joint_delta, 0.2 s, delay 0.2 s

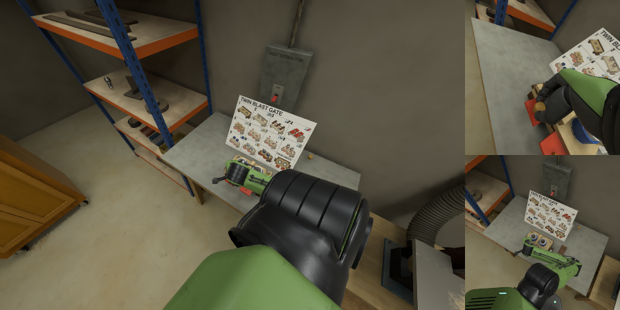R joints -21 34 126 -81 61, 360 -340 89, 0 0 -100, 75 -67 0, 18, tips 14 27 124, 24 59 125, 6 61 125, -10 41 61. Torso joints 851. Base. Head -49 52. Camera 100 -57 740, 41 -47 -78, -75 -66 0

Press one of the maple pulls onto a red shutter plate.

R499501501501501503t500498500i500502500m500502500r500500499 B500500500
